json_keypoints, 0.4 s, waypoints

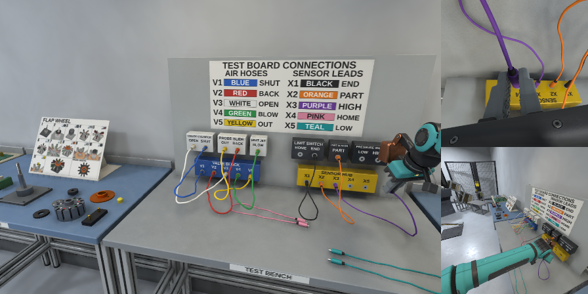R 683 46 161, 48 15 -87, -30 95 0, 12. Base. Camera -131 469 563, 94 14 -33, 14 -99 -1
{"arm": {"points": [625.6, 28.0, 264.7, 687.5, 30.8, 160.7, 677.7, 61.7, 160.7]}, "base": [0.0, 0.0, 0.000]}

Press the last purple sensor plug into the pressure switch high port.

{"arm": {"points": [741.0, 24.0, 287.8, 800.3, 8.0, 184.2, 802.3, 28.4, 184.3]}}
